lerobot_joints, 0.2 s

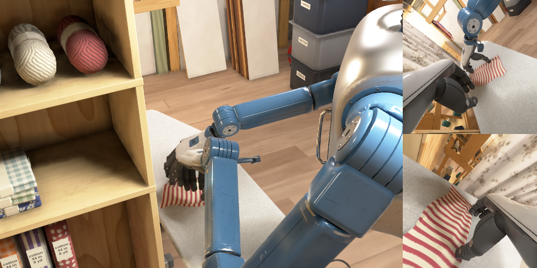R joints 15 48 -39 99 28 -47 14, 685 -350 900, 8 -16 -98, 91 40 1, 121, tips 21 -4 176, 30 138 178, 5 137 178, -18 138 172, -39 136 151. L joints 28 15 -62 113 13 -72 18, 565 -147 1030, 17 1 -99, -64 76 -10, 24, tips 21 -44 176, 30 -89 178, 5 -89 178, -17 -90 173, -39 -92 155. Torso joints 641. Camera 84 985 2028, 32 -78 -54, -93 -36 -5
{"right_j1.pos": 15.4, "right_j2.pos": 47.8, "right_j3.pos": -38.6, "right_j4.pos": 99.3, "right_j5.pos": 28.3, "right_j6.pos": -47.4, "right_j7.pos": 13.7, "right_grip.pos": 89, "right_thumb_x.pos": 21.4, "right_thumb_y.pos": -4.5, "right_thumb_z.pos": 176.2, "right_index_x.pos": 29.7, "right_index_y.pos": 137.6, "right_index_z.pos": 177.8, "right_middle_x.pos": 5.4, "right_middle_y.pos": 137.4, "right_middle_z.pos": 177.7, "right_ring_x.pos": -18.1, "right_ring_y.pos": 138.1, "right_ring_z.pos": 172.2, "right_little_x.pos": -38.8, "right_little_y.pos": 136.4, "right_little_z.pos": 151.3, "left_j1.pos": 27.7, "left_j2.pos": 15.2, "left_j3.pos": -61.5, "left_j4.pos": 113.0, "left_j5.pos": 12.7, "left_j6.pos": -71.9, "left_j7.pos": 17.6, "left_grip.pos": 17, "left_thumb_x.pos": 21.3, "left_thumb_y.pos": -44.2, "left_thumb_z.pos": 176.4, "left_index_x.pos": 30.2, "left_index_y.pos": -89.1, "left_index_z.pos": 178.0, "left_middle_x.pos": 5.3, "left_middle_y.pos": -89.1, "left_middle_z.pos": 177.6, "left_ring_x.pos": -17.4, "left_ring_y.pos": -89.8, "left_ring_z.pos": 172.6, "left_little_x.pos": -39.4, "left_little_y.pos": -92.4, "left_little_z.pos": 155.3, "t1.pos": 641.4}

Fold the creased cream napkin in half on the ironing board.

{"right_j1.pos": 15.6, "right_j2.pos": 47.7, "right_j3.pos": -38.8, "right_j4.pos": 99.1, "right_j5.pos": 28.4, "right_j6.pos": -47.8, "right_j7.pos": 13.6, "right_grip.pos": 88, "right_thumb_x.pos": 21.1, "right_thumb_y.pos": -3.6, "right_thumb_z.pos": 176.1, "right_index_x.pos": 30.1, "right_index_y.pos": 137.0, "right_index_z.pos": 178.1, "right_middle_x.pos": 5.4, "right_middle_y.pos": 137.1, "right_middle_z.pos": 177.6, "right_ring_x.pos": -18.0, "right_ring_y.pos": 138.3, "right_ring_z.pos": 172.1, "right_little_x.pos": -39.2, "right_little_y.pos": 138.6, "right_little_z.pos": 150.8, "left_j1.pos": 27.7, "left_j2.pos": 15.2, "left_j3.pos": -61.5, "left_j4.pos": 113.0, "left_j5.pos": 12.7, "left_j6.pos": -71.9, "left_j7.pos": 17.6, "left_grip.pos": 17, "left_thumb_x.pos": 21.6, "left_thumb_y.pos": -44.7, "left_thumb_z.pos": 176.7, "left_index_x.pos": 30.2, "left_index_y.pos": -89.1, "left_index_z.pos": 178.0, "left_middle_x.pos": 5.3, "left_middle_y.pos": -89.1, "left_middle_z.pos": 177.6, "left_ring_x.pos": -17.4, "left_ring_y.pos": -89.8, "left_ring_z.pos": 172.6, "left_little_x.pos": -39.3, "left_little_y.pos": -92.5, "left_little_z.pos": 155.3, "t1.pos": 641.3}
